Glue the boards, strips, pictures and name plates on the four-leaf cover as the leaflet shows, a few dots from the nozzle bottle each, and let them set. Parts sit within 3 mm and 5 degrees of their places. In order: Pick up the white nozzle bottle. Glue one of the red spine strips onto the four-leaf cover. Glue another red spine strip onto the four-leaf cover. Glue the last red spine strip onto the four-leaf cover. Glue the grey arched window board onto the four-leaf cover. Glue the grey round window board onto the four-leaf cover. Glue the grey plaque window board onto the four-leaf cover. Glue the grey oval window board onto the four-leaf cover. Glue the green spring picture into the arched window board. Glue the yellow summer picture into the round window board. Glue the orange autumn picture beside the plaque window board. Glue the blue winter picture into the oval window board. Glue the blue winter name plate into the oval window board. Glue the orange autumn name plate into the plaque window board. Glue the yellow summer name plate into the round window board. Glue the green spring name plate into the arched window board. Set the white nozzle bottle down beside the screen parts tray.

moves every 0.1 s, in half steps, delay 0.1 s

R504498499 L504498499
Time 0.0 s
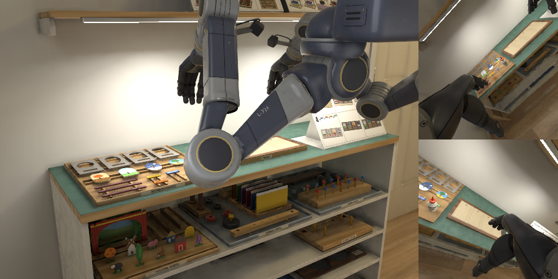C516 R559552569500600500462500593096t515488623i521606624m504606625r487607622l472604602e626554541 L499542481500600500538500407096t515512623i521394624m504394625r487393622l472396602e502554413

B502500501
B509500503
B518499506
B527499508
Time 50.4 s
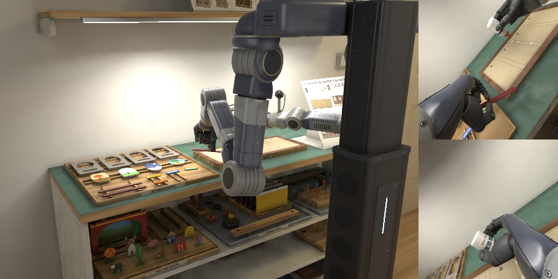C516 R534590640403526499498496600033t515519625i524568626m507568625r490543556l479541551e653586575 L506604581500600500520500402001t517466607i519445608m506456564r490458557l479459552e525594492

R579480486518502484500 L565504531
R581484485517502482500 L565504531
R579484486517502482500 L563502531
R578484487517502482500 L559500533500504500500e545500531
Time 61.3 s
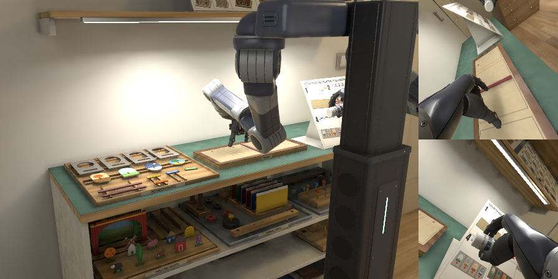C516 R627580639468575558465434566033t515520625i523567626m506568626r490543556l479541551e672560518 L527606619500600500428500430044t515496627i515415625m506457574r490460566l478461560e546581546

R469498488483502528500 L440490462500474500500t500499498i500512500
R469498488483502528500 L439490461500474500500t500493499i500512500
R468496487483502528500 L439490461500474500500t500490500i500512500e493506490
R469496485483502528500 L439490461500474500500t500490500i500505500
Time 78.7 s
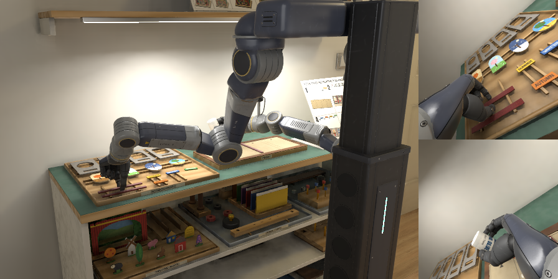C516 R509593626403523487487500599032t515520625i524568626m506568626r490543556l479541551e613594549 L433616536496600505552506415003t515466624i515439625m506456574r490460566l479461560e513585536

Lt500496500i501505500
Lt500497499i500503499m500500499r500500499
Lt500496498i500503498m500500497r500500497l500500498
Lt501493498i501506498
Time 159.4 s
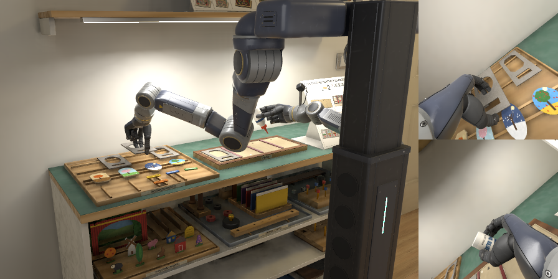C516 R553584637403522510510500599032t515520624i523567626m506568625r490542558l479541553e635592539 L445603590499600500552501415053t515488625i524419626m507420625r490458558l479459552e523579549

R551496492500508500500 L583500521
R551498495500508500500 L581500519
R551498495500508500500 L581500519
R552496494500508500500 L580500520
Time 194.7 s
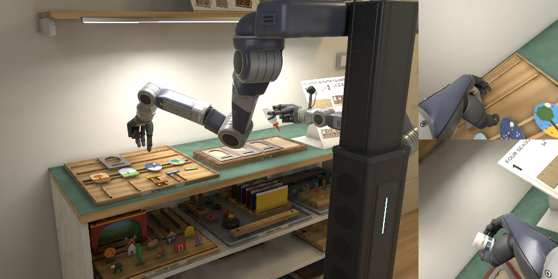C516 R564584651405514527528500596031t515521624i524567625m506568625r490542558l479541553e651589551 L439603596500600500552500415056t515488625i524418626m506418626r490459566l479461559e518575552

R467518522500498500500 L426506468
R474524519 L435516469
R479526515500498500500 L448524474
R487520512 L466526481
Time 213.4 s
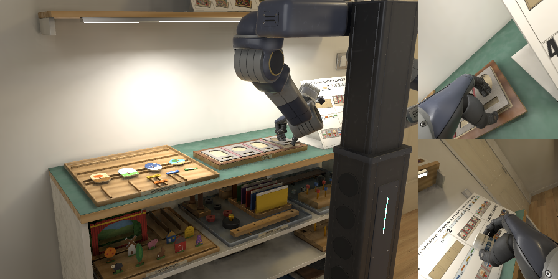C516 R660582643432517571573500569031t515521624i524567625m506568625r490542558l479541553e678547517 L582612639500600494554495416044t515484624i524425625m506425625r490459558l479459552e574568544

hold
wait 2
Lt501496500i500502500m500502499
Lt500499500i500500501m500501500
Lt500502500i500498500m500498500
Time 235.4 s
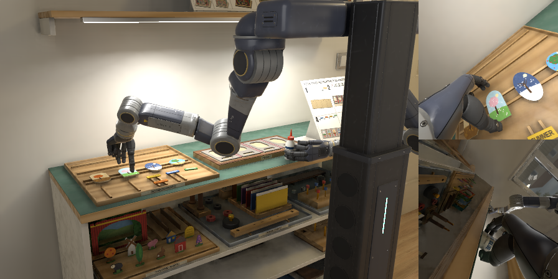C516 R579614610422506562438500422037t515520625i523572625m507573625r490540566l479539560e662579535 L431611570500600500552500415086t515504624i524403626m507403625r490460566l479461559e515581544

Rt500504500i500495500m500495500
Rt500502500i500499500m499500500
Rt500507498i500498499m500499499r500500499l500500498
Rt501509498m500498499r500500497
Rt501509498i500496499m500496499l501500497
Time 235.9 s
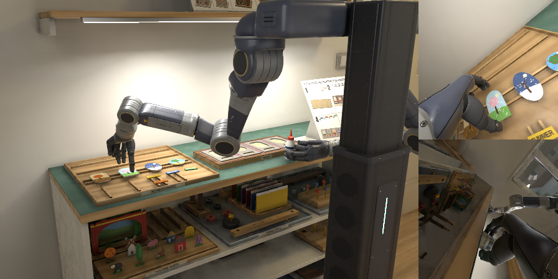C516 R579614610422506562438500422034t515522624i524571625m506571625r490540566l479539559e662579535 L431611570500600500552500415086t515504624i524403626m507403625r490460566l479461559e515581544

Ri500495499m500495499r500500497
Rt500507499r500500497l501501497
hold
Rr500500497l500500498
Rr500500497l500500498
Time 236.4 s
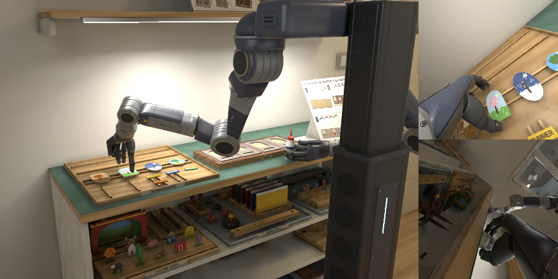C516 R579614610422506562438500422033t515522624i524571625m507570625r490540561l479540555e662579535 L431611570500600500552500415086t515504624i524403626m507403625r490460566l479461559e515581544

hold
hold
Rt501508499r500501499l500501499
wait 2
Rr500502499
hold
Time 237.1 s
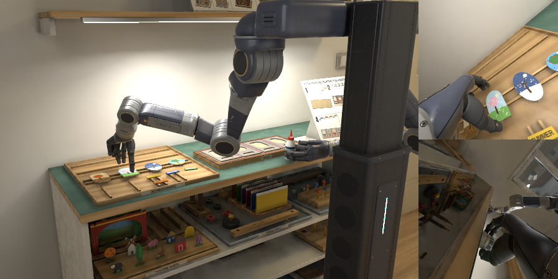C516 R579614610422506562438500422033t515522624i524570625m507570625r490542557l479541553e662579535 L431611570500600500552500415086t515504624i524403626m507403625r490460566l479461559e515581544

hold
R502484499
R500464497
R499444498494500499500
R497434500487502500500
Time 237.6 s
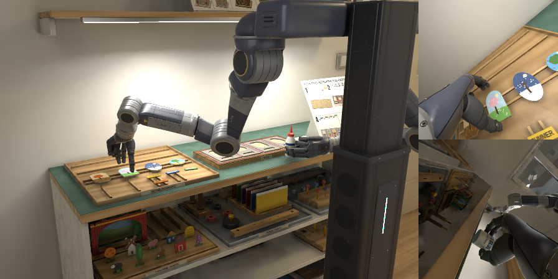C516 R579607610422507562437499422033t516522624i524570625m507570625r490542557l478541553e664577534 L431611570500600500552500415086t515504624i524403626m507403625r490460566l479461559e515581544

R497444500478502501500
R496460501471504501500
R496468501468506501500
R496470501467506499500
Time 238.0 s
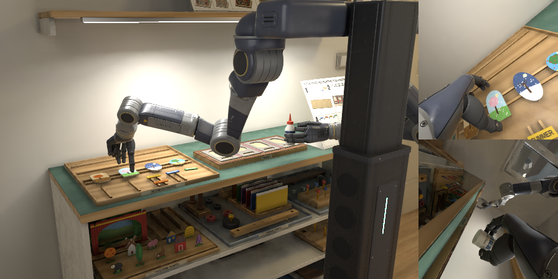C516 R578599610424518562436486425033t516522625i524570625m507570625r490542557l478541553e668575534 L431611570500600500552500415086t515504624i524403626m507403625r490460566l479461559e515581544

R497472500467504499500
R497472500468504501500
R496472501468506501500
R493472500468506501500e511494512
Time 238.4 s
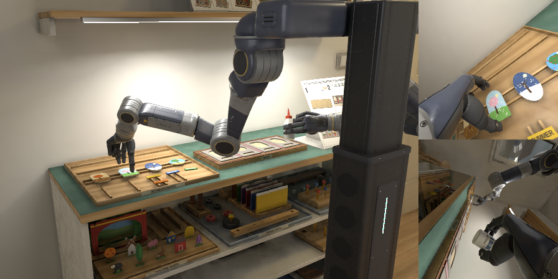C516 R577593611426535558433466435033t516522625i524570625m507570625r490542557l478541553e673571537 L431611570500600500552500415086t515504624i524403626m507403625r490460566l479461559e515581544

R493476500468506501500
R490482500468506501500
R487486500468508504500
R487488500469510505500
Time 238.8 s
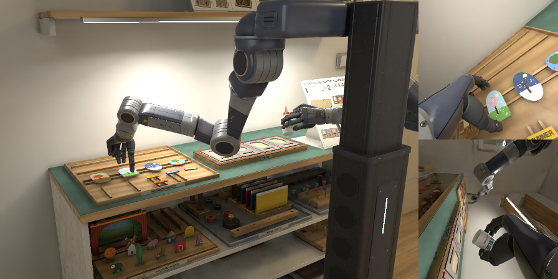C516 R575589611428548551430450449033t516522625i524570625m507570625r490542557l478541553e675570540 L431611570500600500552500415086t515504624i524403626m507403625r490460566l479461559e515581544

R486488498469508505500
R484488499468508504500
R484488499470508503500
R487488500471508504500
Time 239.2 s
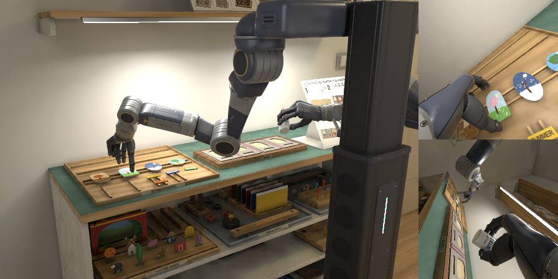C516 R571587611430557542429438467033t516522625i524570625m507570625r490542557l478541553e677569544 L431611570500600500552500415086t515504624i524403626m507403625r490460566l479461559e515581544

R487488500469510505500
R486488498468510504500
R486488498468508504500
R487490500471508504500
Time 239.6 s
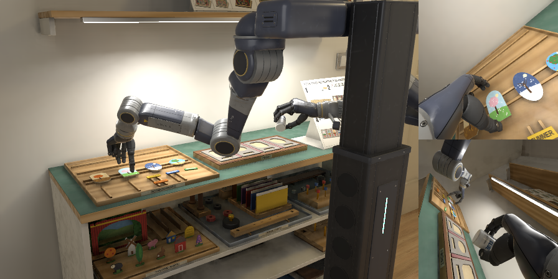C516 R568585610430564532430430488033t516522625i524570625m507570625r490542557l478541553e680567550 L431611570500600500552500415086t515504624i524403626m507403625r490460566l479461559e515581544

R487490500471508504500e508494524
R487488500468508504500
R484490499469508505500t499508499i499496500m500497499
R483492500469508505500
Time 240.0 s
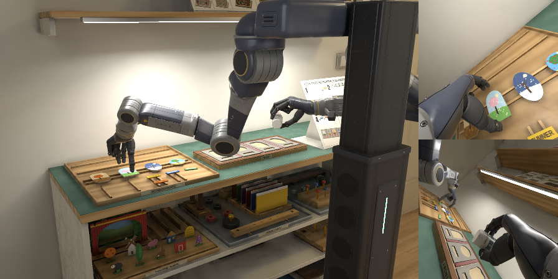C516 R565584610430568521431428507033t516522625i524570625m507570625r490542557l478541553e682566555 L431611570500600500552500415086t515504624i524403626m507403625r490460566l479461559e515581544

R477494499470510507500
R472496499470510510500
R470498500470508510500
R470498500470508510500
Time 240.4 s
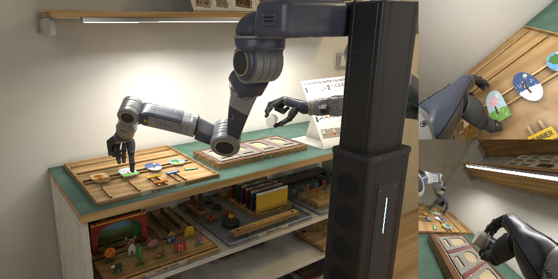C516 R559583610427567508438428531033t515521625i523570626m507570625r490542557l478541553e682565565 L431611570500600500552500415086t515504624i524403626m507403625r490460566l479461559e515581544

R469498498470510510500
R468498497472510509500
R470498497472508509500
R470498497470508510500
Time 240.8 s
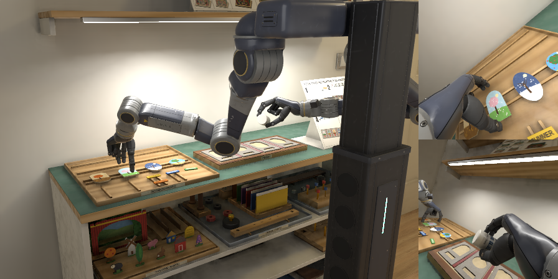C516 R551583610422563498445434551033t514521625i523570626m507570625r490542557l478541553e679566574 L431611570500600500552500415086t515504624i524403626m507403625r490460566l479461559e515581544

R469498498470510510500t502509498
R469500498470510510500
R469500498470510510500
R469498498470510510500
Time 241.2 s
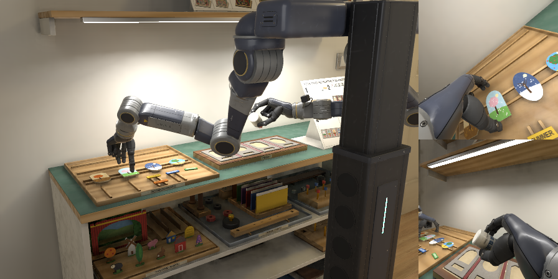C516 R545583610418556491453443567033t515522624i523570626m507570625r490542557l478541553e676569579 L431611570500600500552500415086t515504624i524403626m507403625r490460566l479461559e515581544

R470498497471508511500
R469500498473508510500
R465502496470510510500e465524516
R459502495470510510500
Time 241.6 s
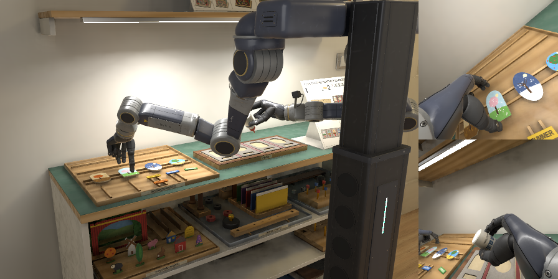C516 R536582609412545484464459584033t515522624i523570626m507570625r490542557l478541553e667575583 L431611570500600500552500415086t515504624i524403626m507403625r490460566l479461559e515581544

R452506496472510513500
R446508495472508513500
R442510493472508513500
R441512494472510513500e424554444
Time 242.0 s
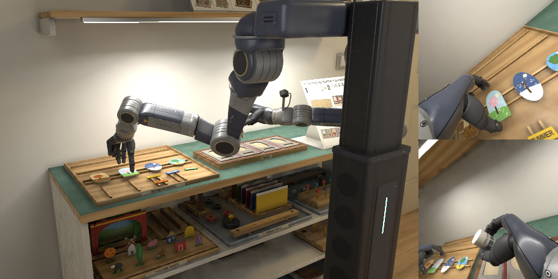C516 R524584608407533481472475593033t515522624i523570626m507570625r490542557l478541553e655585580 L431611570500600500552500415086t515504624i524403626m507403625r490460566l479461559e515581544

R441510494471510514500
R442508493474510515500e418540429
R447512492475508513500
R455512496478508511500e433520440
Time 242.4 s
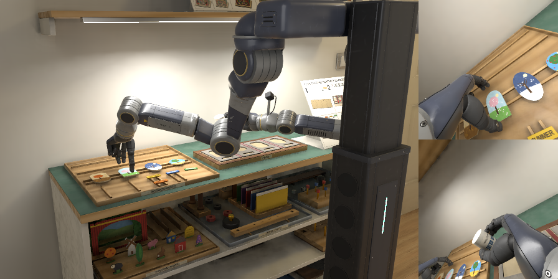C516 R510586607403518482481493598033t515522624i523570626m507570625r490542557l478541553e637594565 L431611570500600500552500415086t515504624i524403626m507403625r490460566l479461559e515581544

R470518497485506506500
R486518498492504503500
R498514497
hold
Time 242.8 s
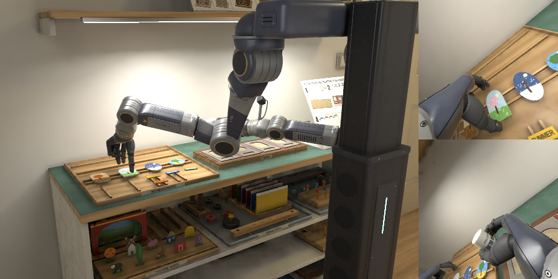C516 R506589607402514484484500599033t515522624i523570626m507570625r490542557l478541553e631595559 L431611570500600500552500415086t515504624i524403626m507403625r490460566l479461559e515581544

hold
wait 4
R504498499
R506498498
hold
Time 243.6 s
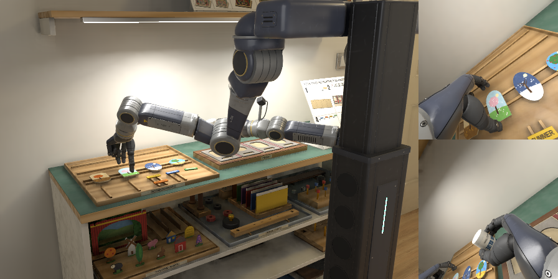C516 R506590607402514484484500599033t515522624i523570626m507570625r490542557l478541553e631595559 L431611570500600500552500415086t515504624i524403626m507403625r490460566l479461559e515581544

hold
hold
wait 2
Re496500491
hold
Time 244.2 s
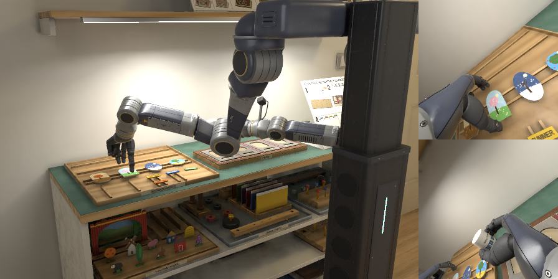C516 R506589607402514484484500599033t515522624i523570626m507570625r490542557l478541553e631595560 L431611570500600500552500415086t515504624i524403626m507403625r490460566l479461559e515581544

hold
Rt500508499e497502492
hold
R503500500
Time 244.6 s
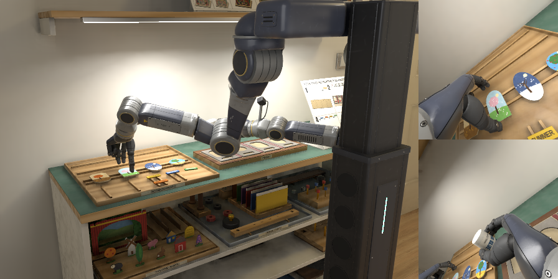C516 R506590607402514484484500599033t515522624i523570626m507570625r490542557l478541553e630595557 L431611570500600500552500415086t515504624i524403626m507403625r490460566l479461559e515581544

R500504497 L504500499
R500508497 L506504498
R502512496 L506508498
R502514496 L506510498
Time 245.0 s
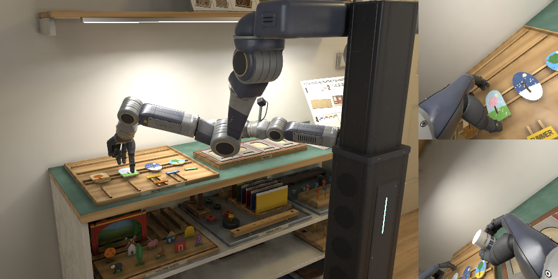C516 R506591607402514484484500599033t515522624i523570626m507570625r490542557l478541553e630595557 L431612570500600500552500415086t515504624i524403626m507403625r490460566l479461559e516582543

R502510499 L506512498
R500506497 L505512496
L503510498
L502508499
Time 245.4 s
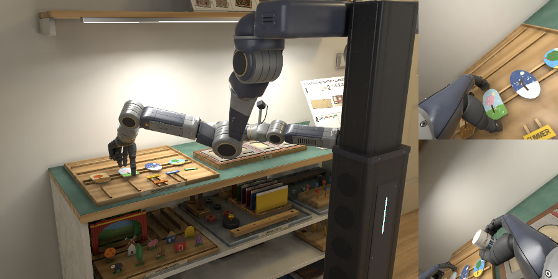C516 R506593607402514484484500599033t515522624i523570626m507570625r490542557l478541553e630595557 L432615569500600500552500415086t515504624i524403626m507403625r490460566l479461559e517583542

L502506499
L502504499
hold
R504496499t502508499i499495499
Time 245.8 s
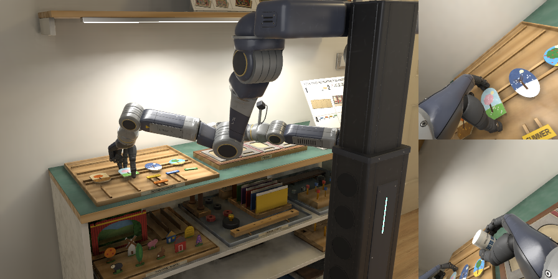C516 R506593607402514484484500599033t515522624i523570626m507570625r490542557l478541553e630595557 L432616569500600500552500415086t515504624i524403626m507403625r490460566l479461559e517583542

R506488501
R512484503
R524490509
R528502514e517498500
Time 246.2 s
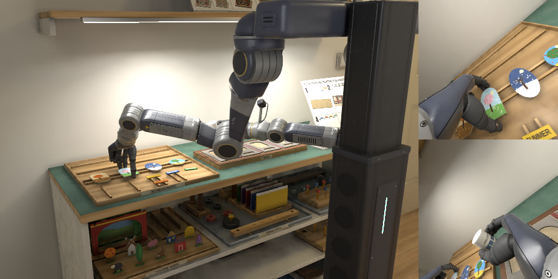C516 R507591608402514484484500599033t515522625i523570626m507570625r490542557l478541553e632595558 L432616569500600500552500415086t515504624i524403626m507403625r490460566l479461559e517583542

R519508509
R508512501
hold
R502500499
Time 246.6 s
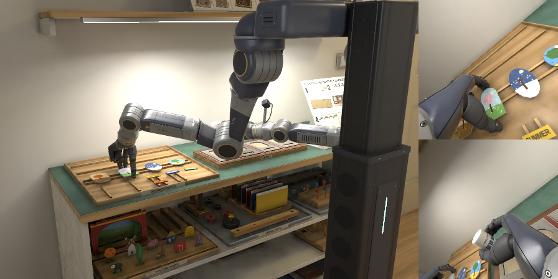C516 R510593610402514484484500599033t515522625i523570626m507570625r490542557l478541553e634595557 L432616569500600500552500415086t515504624i524403626m507403625r490460566l479461559e517583542

hold
hold
hold
R502496499
R500488500
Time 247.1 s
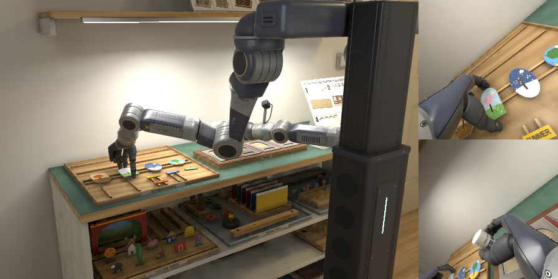C516 R510593610402514484484500599033t515522625i523570626m507570625r490542557l478541553e634595558 L432616569500600500552500415086t515504624i524403626m507403625r490460566l479461559e517583542

R495484504
R484490512
R475498521
R474502519
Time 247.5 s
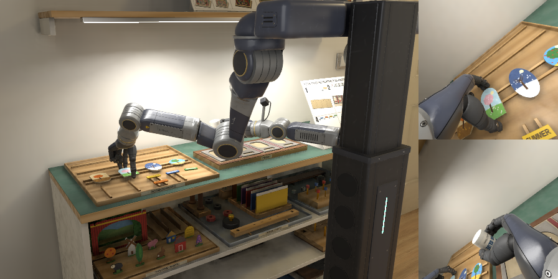C516 R508591612402514484484500599033t515522625i523570626m507570625r490542557l478541553e628596557 L432616569500600500552500415086t515504624i524403626m507403625r490460566l479461559e517583542

R480504517
R493508510
R500510503
hold
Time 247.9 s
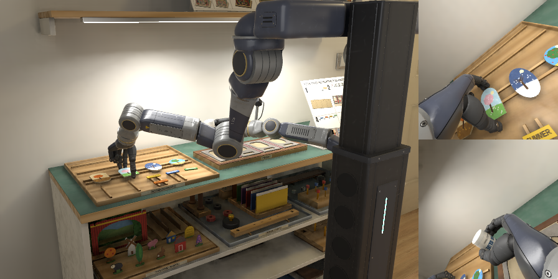C516 R504593616402514484484500599033t515522625i523570626m507570625r490542557l478541553e622596555 L432616569500600500552500415086t515504624i524403626m507403625r490460566l479461559e517583542

hold
hold
hold
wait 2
R503494498
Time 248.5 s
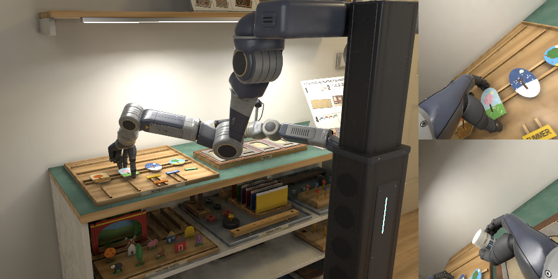C516 R504593616402514484484500599033t515522625i523570626m507570625r490542557l478541553e622596554 L432616569500600500552500415086t515504624i524403626m507403625r490460566l479461559e517583542

R503488498
R503484498e492498493
R502484496
R502488496
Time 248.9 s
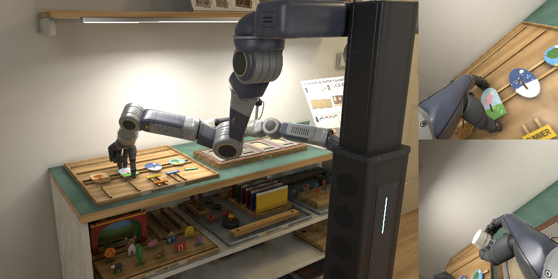C516 R504591616402514484484500599033t515522625i523570626m507570625r490542557l478541553e621595554 L432616569500600500552500415086t515504624i524403626m507403625r490460566l479461559e517583542

R504490499
hold
Rt500508498
hold
